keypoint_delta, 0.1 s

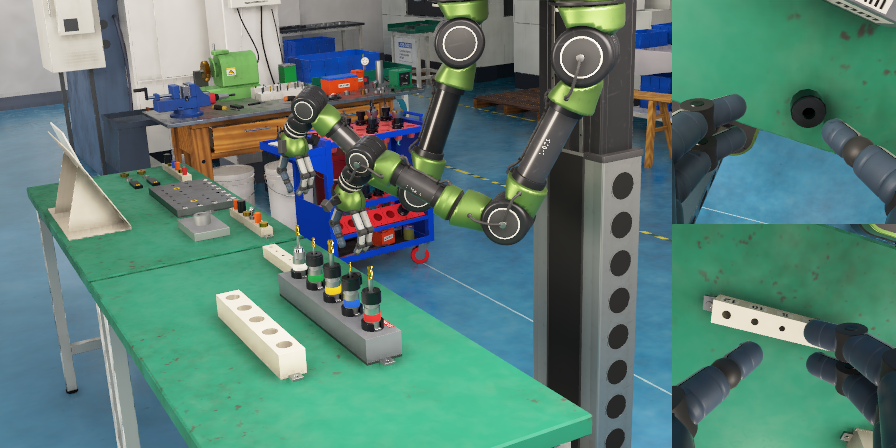R -140 579 2238, 0 100 0, 72 0 -69, 26, tips 0 -22 145, 12 21 147, -12 21 146. L -5 666 2008, 0 100 -1, -66 1 75, 48, tips 0 33 145, 12 -32 147, -12 -32 147. Base. Camera 781, -2 29 96, 100 6 0

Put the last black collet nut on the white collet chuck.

R500500500497500503503500497i500500500m500500500 L501539539501500508498501495t500500500i500500500m500500500 B500500500
